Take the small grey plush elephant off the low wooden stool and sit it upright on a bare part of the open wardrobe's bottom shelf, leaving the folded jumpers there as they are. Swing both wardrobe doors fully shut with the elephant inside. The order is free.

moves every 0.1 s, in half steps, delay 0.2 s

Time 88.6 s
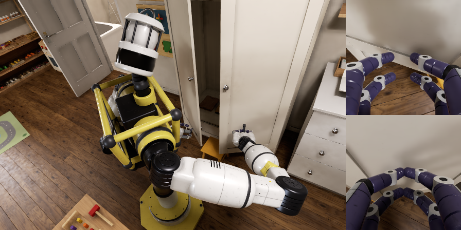C543 R581825516514562577599498484000t529493734i529512734m471509733r471490734e577720344 L477879589562560550563500422036t529527734i529466735m471468735r471530735e324789495

R503498575499500498500 L574500526498502501500t500496500i500505500m500506500r500494500
R506498569 L569498529t500496500i500505500m500506499r500494499
R509498566499500498500 L563500529498500501500t500496500i500505500m500506500r500494499
R511498558 L555498529498500501500t500496500i500505500m500505500r500494500
R514498555e498494559 L552498531t500496500i500505500m500505500r500495500e542522549
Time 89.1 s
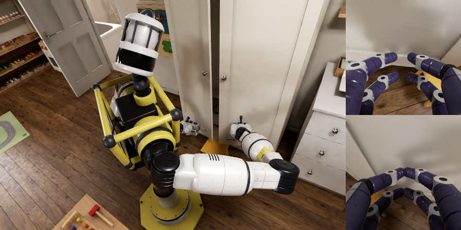C543 R581825535515563576599496484000t529493733i529512734m471509733r471491733e579719365 L496879596561562549563499422022t529521734i529473735m471478734r471521735e339800506

R513498550500502498500e498494553 L546498530498502501500t500496500i500505500m500505500r500495500
R514498546e496496550 L543498527t500496500i500505500m500505500r500495500
R513500542499502498500 L537500525500500502500t500496500i500505500m500505500r500495500
R516498539 L533500526t500496500i500505500m500505500r500495500
R514500536500502498500 L529500523t500496500i500505500m500505500
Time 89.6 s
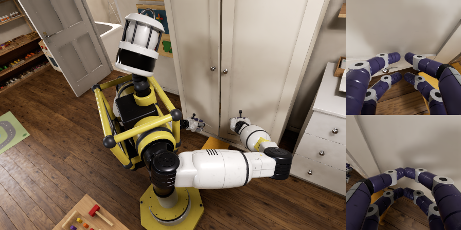C543 R584825549516563576599495484000t529493733i529512734m471509733r471491733e578717380 L509879604561564548562499422008t529514734i529481735m471485735r471513735e350806516

R513500532 L527498523t500497500i500505500
R510500527 L524498520i500505500
R511498523501502496500 L521498517i500505500
R510500519 L515500514t500497499i500505498m500507497r500493497
R508500516 L514498511t500492497i500510495m500513495r500487495
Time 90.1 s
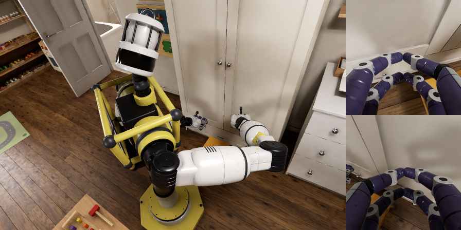C543 R588825558517563576598494483000t529493733i529512734m471509733r471491733e577716390 L516879610560564548563500422000t529510735i529487735m471488736r471511735e358808521

R509498514 L512500511500500502500t500488495i500516492m500519492r500481492
R502500511 L508500508t500488494i500517492m500520491r500480491
R501500504 Lt500489495i500516493m500518492r500482492
L502500500t500489495i500517492m500519491r500481491
hold
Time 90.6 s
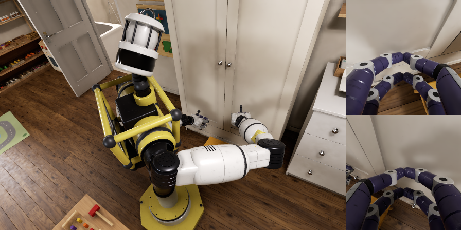C543 R590825562518562576598493482000t529493733i529512734m471509733r471491733e576717393 L519879612560564548563500422000t529508734i529488734m471490735r471510735e362809524

hold
R491492469t501526486i500459477m500461478r500539478e508498467 L474492481t500490496i500516493m500518492r500482492e470492489
R482484438t501503496i500483490m500486491r500515491e514496431 L445484462t500510501i500495499m500497499r500503499e441484472
R478476412t500466504i500534503m500536504r500464504e518498406 L424476449t500541505i500459504m500456504r500544504e420476454
R477478408t500432503i500566502m500561504r500439504e515494401 L422478449t500572501i500432502m500428501r500572501e420472448
R478480411t500439503i500563504m500570502r500429502e512492406 L422480455i500444501e424470449
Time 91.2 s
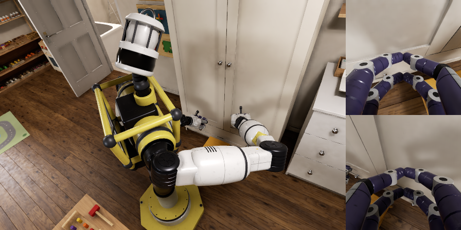C543 R588823556519562576598493482000t529492733i529511734m471509733r471490733e577717387 L514877609559565548563500422000t529510734i529488734m471489735r471510735e357808522

R481478417t500459497i500544497m500546497r500454497e508488414 L426478458t500533496i500463497m500464496r500536496e427468452
R485482425t500483497i500520497e506484423 L433480463i500484497e436470456
R489484434e503484435 L440482467e443470462
R491486444e502484447 L451484474m500498499r500502499
R492490457m500501500e501484459 L461488481
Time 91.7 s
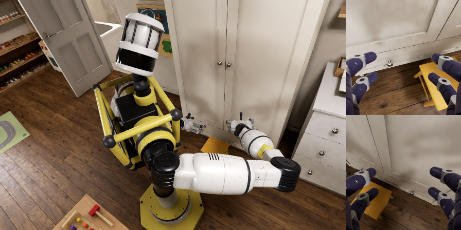C543 R583817534519562576598493481140t529417735i529582735m471583735r471417735e580715363 L495871597560565548562500422142t529584735i529417736m471416735r471584735e337800511

R496496474 L478494491
R498498491 L491498496
hold
hold
hold
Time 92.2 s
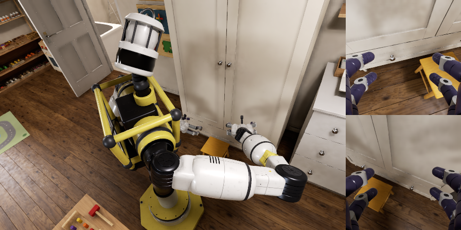C543 R581815524518562576598493482145t529415734i529585734m471585734r471415734e580713354 L487869593560564548563500422145t529585735i529414735m471414735r471585734e330795506

hold
hold
hold
hold
hold
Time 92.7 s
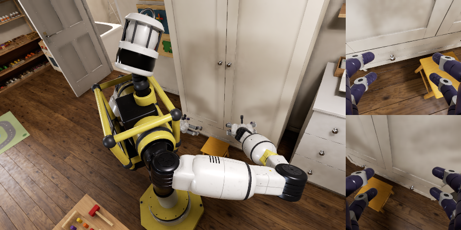C543 R581815525518562576598493482145t529415734i529585734m471585734r471415734e580713354 L487869593560564548563500422145t529585735i529414735m471414735r471585734e330795506

hold
hold
hold
hold
hold
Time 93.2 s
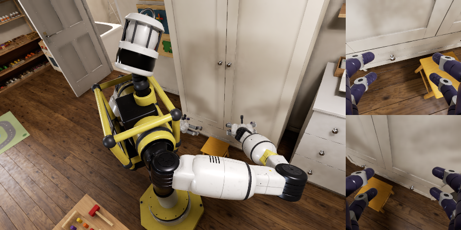C543 R581815525518562576598493482145t529415734i529585734m471585734r471415734e580713354 L487869593560564548563500422145t529585735i529414735m471414735r471585734e330795506

done
